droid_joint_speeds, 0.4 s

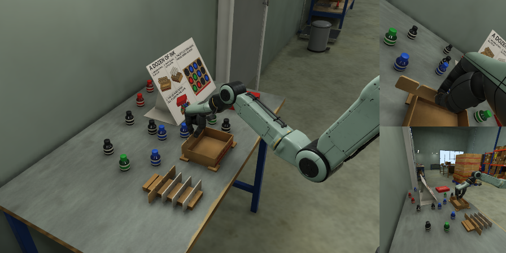R joints -24 17 91 8 -66 -11, 637 303 115, 9 6 -99, 82 56 11, 0, tips 19 48 149, 22 65 150, 8 54 76, -14 51 67. Torso joints 780. Base. Camera -359 581 842, 80 -21 -56, -26 -97 -1

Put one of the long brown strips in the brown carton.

[0.27, 0.05, -0.14, 0.21, 0.04, -0.30, 1.00, 0.000, 0.000, 0.000, 0.000, 0.000, 0.000, 0.000, 0.000, 0.000, 0.000, 0.000, 0.000, 0.000, 0.000, 0.000, 0.000]
